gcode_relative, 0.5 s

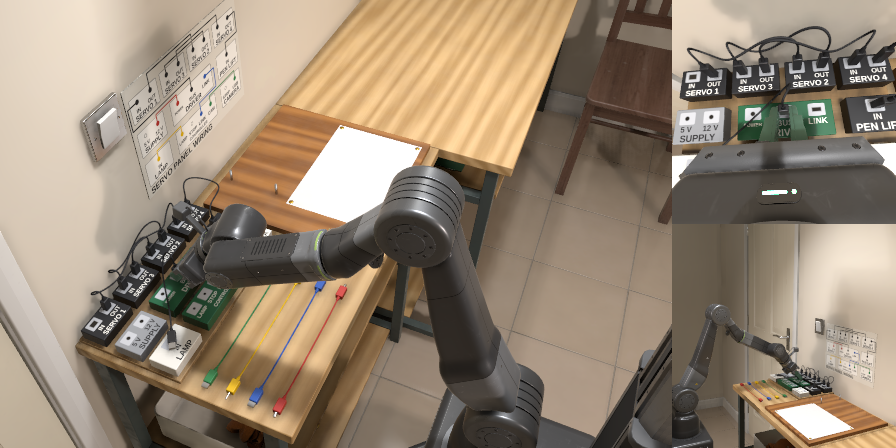R 693 -18 55, 65 1 -76, 1 -100 0, 14. Base. Camera 99 615 1045, 27 -63 -72, -91 -40 1

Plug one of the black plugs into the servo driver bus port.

G91 G1 X-0.5 Y-0.3 Z2.1 A0.0 B0.0 C0.0 S26.9
